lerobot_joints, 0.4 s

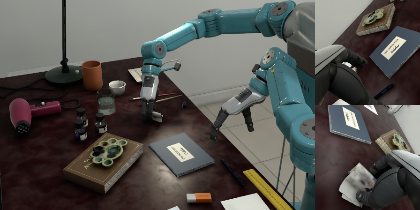R joints 65 68 -60 94 98 -53 -40, 537 -334 15, 0 0 -100, 59 81 0, 16, tips 15 32 123, 21 62 125, 4 63 125. L joints 89 6 -84 125 43 -115 104, 409 -28 105, 0 0 -100, -100 0 0, 96, tips 15 12 123, 21 -106 124, 4 -106 125. Torso joints 180. Camera 924 713 698, -32 -81 -50, -93 37 0
{"right_j1.pos": 64.6, "right_j2.pos": 67.8, "right_j3.pos": -60.3, "right_j4.pos": 93.9, "right_j5.pos": 98.5, "right_j6.pos": -52.5, "right_j7.pos": -39.9, "right_grip.pos": 16, "right_thumb_x.pos": 15.4, "right_thumb_y.pos": 31.9, "right_thumb_z.pos": 123.3, "right_index_x.pos": 21.0, "right_index_y.pos": 62.1, "right_index_z.pos": 125.1, "right_middle_x.pos": 4.2, "right_middle_y.pos": 63.0, "right_middle_z.pos": 124.8, "left_j1.pos": 88.6, "left_j2.pos": 6.2, "left_j3.pos": -84.0, "left_j4.pos": 124.5, "left_j5.pos": 42.8, "left_j6.pos": -115.5, "left_j7.pos": 104.1, "left_grip.pos": 100, "left_thumb_x.pos": 15.2, "left_thumb_y.pos": 12.0, "left_thumb_z.pos": 123.1, "left_index_x.pos": 21.2, "left_index_y.pos": -105.7, "left_index_z.pos": 124.2, "left_middle_x.pos": 4.1, "left_middle_y.pos": -106.2, "left_middle_z.pos": 125.3, "t1.pos": 180.1}

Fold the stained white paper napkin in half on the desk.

{"right_j1.pos": 65.2, "right_j2.pos": 68.0, "right_j3.pos": -60.0, "right_j4.pos": 94.4, "right_j5.pos": 98.4, "right_j6.pos": -53.2, "right_j7.pos": -39.2, "right_grip.pos": 39, "right_thumb_x.pos": 14.6, "right_thumb_y.pos": 21.8, "right_thumb_z.pos": 124.1, "right_index_x.pos": 21.0, "right_index_y.pos": 73.1, "right_index_z.pos": 125.1, "right_middle_x.pos": 4.2, "right_middle_y.pos": 73.0, "right_middle_z.pos": 124.8, "left_j1.pos": 88.6, "left_j2.pos": 6.2, "left_j3.pos": -84.0, "left_j4.pos": 124.5, "left_j5.pos": 42.8, "left_j6.pos": -115.5, "left_j7.pos": 104.1, "left_grip.pos": 100, "left_thumb_x.pos": 15.2, "left_thumb_y.pos": 12.0, "left_thumb_z.pos": 123.1, "left_index_x.pos": 21.2, "left_index_y.pos": -105.7, "left_index_z.pos": 124.2, "left_middle_x.pos": 4.1, "left_middle_y.pos": -106.2, "left_middle_z.pos": 125.3, "t1.pos": 180.1}
